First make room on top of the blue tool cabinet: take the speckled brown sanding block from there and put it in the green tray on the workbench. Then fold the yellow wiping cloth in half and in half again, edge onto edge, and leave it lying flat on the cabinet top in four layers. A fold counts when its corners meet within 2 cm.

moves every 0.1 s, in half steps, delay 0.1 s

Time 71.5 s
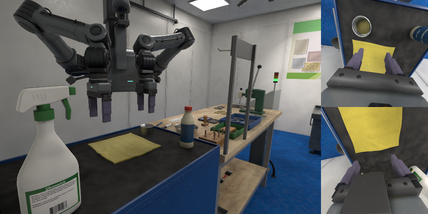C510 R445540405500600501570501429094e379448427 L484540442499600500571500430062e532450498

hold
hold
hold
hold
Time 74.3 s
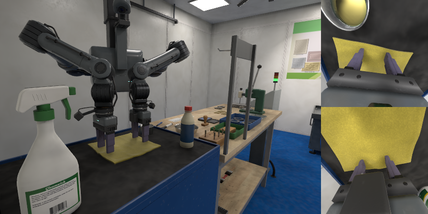C510 R449570406501600501571501429060e386466421 L479571435500600499572500430060e524468486

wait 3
R500502500 L498502500
R500504500 L498504502500502500500
R498506500 L498506502
R498506502 L498506502
R500508502 L498506500
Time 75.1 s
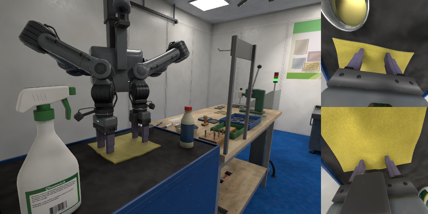C510 R449571406501600501571501429060e386466421 L478571435500600499571500430060e524469485

R500508500 L498506502
R500506500 L498506502
R500508500
hold
hold
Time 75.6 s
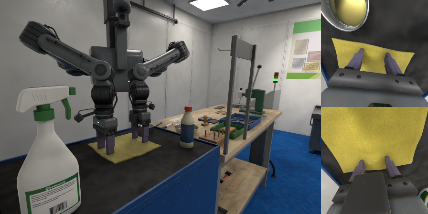C510 R449572406501600501571501429060e386467421 L478572435500600499571500430060e524469485

R498506502498500500494 L498506502500500500494
hold
hold
hold
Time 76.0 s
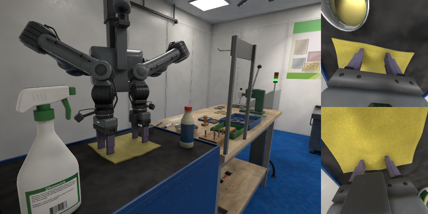C510 R449572406500600500571500429055e386467421 L478572435500600499571499430060e524469485

hold
L498504502500500500497
hold
L500506502
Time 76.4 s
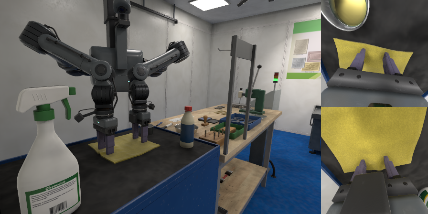C510 R449572406500600500571500429054e386467421 L478572435500600499571499430052e524469485

R498506500500500500494 L500506502500500500496
hold
R498506502500500500494
hold
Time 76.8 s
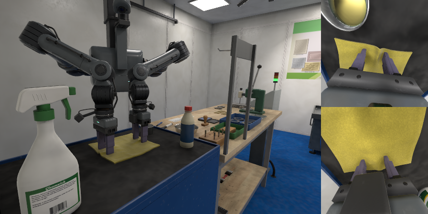C510 R449572406501600501571500429054e386467421 L478572435500600499571499430048e524469485

hold
hold
R498506500500500502494 L498506502502500500494
hold
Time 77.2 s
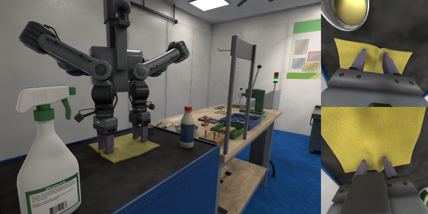C510 R449572406500600501571500429043e386467421 L478572435500600499571499430048e524469485

L498506502500500500494
hold
hold
R498508502
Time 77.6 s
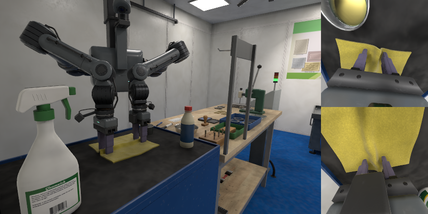C510 R449572406500600501571501429042e387467421 L478572435500600499571499430042e523469485

R498506502500500500494 L500506502500500500494
hold
L501506504500500500497
hold
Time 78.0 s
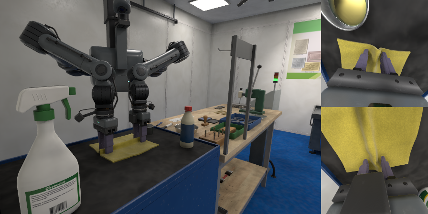C510 R450572406500600501571500429037e387467421 L478572435500600499571499430034e523469485

hold
R498508502
hold
R498506502
L501508504502500500505
hold
L499506504
hold
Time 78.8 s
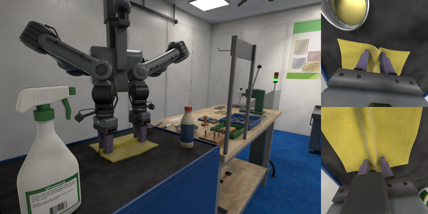C510 R450572406500600501571500430037e387467421 L478572435500600499571499430034e523469485

L501506504500500500505
L501506504500500500497
hold
hold
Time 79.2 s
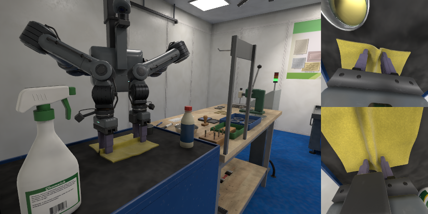C510 R450572406500600501571500430037e387467421 L478572435500600499571499430036e524469485

hold
R498508502
hold
R498506502
hold
hold
hold
hold
hold
hold
R498508502
L500508502
R498506502
L501506504
hold
hold
hold
hold
hold
hold
R498508502
hold
R498506502
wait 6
R498508502
hold
R498506502
hold
hold
R498508502502502500494 L501506504502500500494
hold
R498506502500500500494
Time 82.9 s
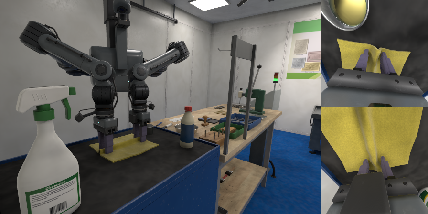C510 R450572406500600501571500429037e386467421 L478572435500600499571499430036e524469485

hold
R498506502500500500497
hold
R498508502500500500495 L498506502500500500494
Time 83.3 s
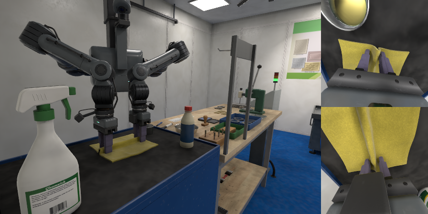C510 R450572406501600501571500429028e386467421 L478572435500600499571499430030e523469485

hold
R496506503
hold
R498506502500500502494 L499508504500500500494
hold
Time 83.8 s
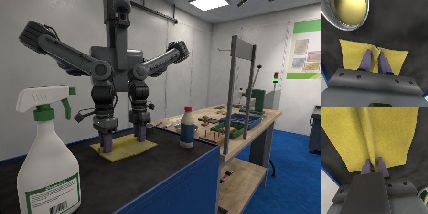C510 R450572406501600501571500429023e386467421 L478572435500600499571499430024e523469485

R498508502 L501506504500500502497
hold
R498506502500500500494 L498506502502500500495
hold
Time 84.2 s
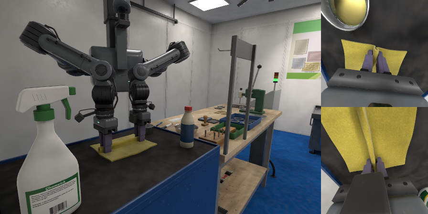C510 R450572406500600501571500429018e387467421 L478572435499600499571500430016e524469485

R496508503500500500496 L499506504500502500496
hold
R496506503500500500497 L501506504500500500497
hold
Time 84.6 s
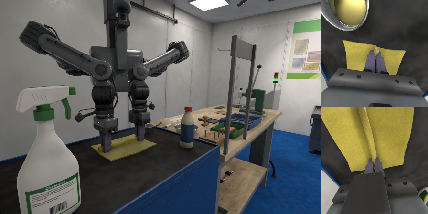C510 R450572405501600500571500429008e386467421 L478572435500600499571499429007e524469485

hold
L499508504
R496508503
L499506504502500500504
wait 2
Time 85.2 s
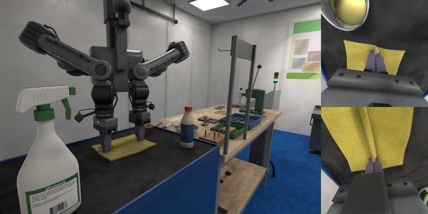C510 R450572406501600500571500429006e386467421 L478572435500600499571499430005e524469485

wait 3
R498498502502500502500 L501498504
R498488500 L500490502
R500482498 L502484500
R501478496 L504478497
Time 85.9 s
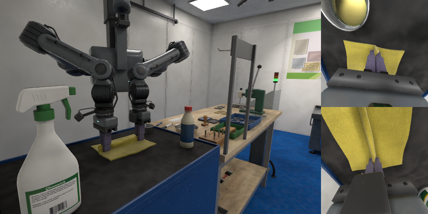C510 R450571406500600501571501429006e386467421 L478571435500600499571499430005e524469485

R503476495 L505474495
R505474493 L507474493
R506474489 L508474490
R507474486 L508474488
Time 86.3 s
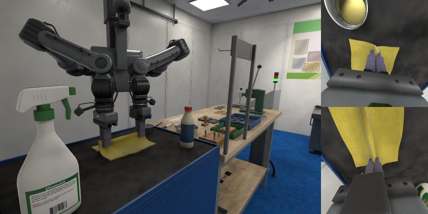C510 R450565405500600501571501429006e386464422 L479565434500600499571499429005e524466486

R509474482500502500500 L509474484
R508474480 L508472480
R510476478 L508474480
R510476480 L510476480
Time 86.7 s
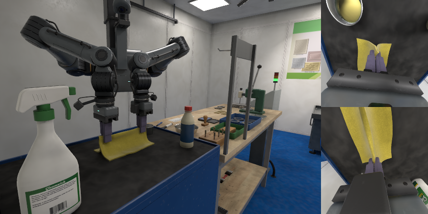C510 R452560401500600502570501429006e387462422 L481559431500600499571500429005e523463487

R512478479 L510476480
R514478477 L510478478
R512480477 L512482477e485486497
R512482477 L514484477
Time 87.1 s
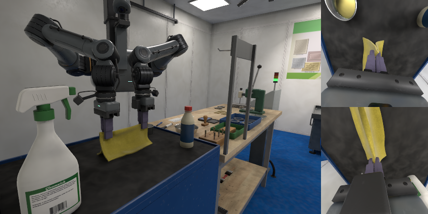C510 R455555396500600502570501429006e391460423 L483554426500600499571500429005e521461487

R511484475498500498500 L514484477498500498500
R511486475497500496500 L512484477497498496500
R512486477495500497500 L514486477497500496500
R511486475495500497500 L514488477497500496500
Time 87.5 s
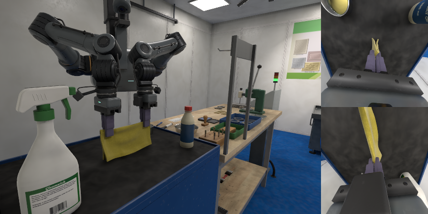C510 R457551391501600501570500429006e394459424 L486551421501600498571498430005e518459486

R513488475497500496500 L514490477497500496500
R511492475497500496500e513494506 L512490479497500496500
R510494478 L511492482497500496500
R509494482496500499500 L511494484497500496500
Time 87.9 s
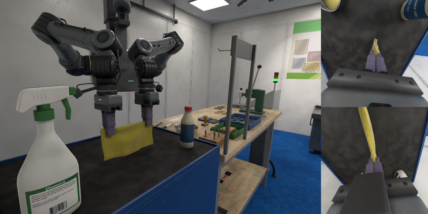C510 R460548386504600498570496429006e396458425 L489548416503600496571495430005e515458485

R504496489 L508496488
hold
hold
hold
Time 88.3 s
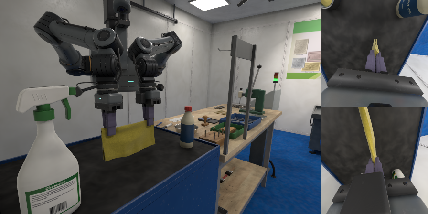C510 R461547384504600497570495429006e398458425 L490547414505600495571493430005e513458484

hold
hold
hold
hold
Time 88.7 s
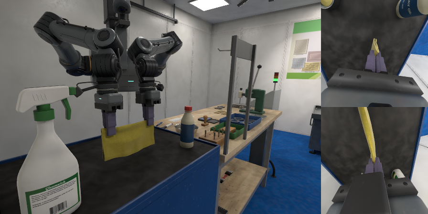C510 R461547384504600497570495429006e397458425 L490547414505600495571493430005e513458485

hold
hold
hold
hold
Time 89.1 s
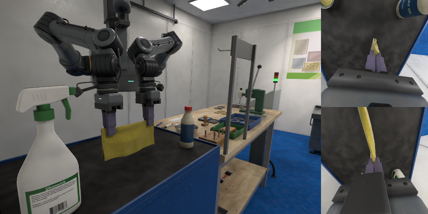C510 R461547384504600497570495429006e397458425 L490547414505600495571493430005e513458485

hold
R500500500500500498500
R502502500497500496500 L500502500498500498500
R502502500495500495500 L498504500495500495500
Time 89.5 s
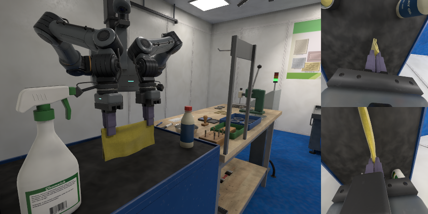C510 R461547384505600497570494429006e397458425 L490547414505600495571493430005e513458485

R500504502495500495500 L498504500495500493500
R500504502495500495500 L498502498493500495500
R500504502495500493500 L498502498493500495500
R498506502495500493500 L498504498493500493500
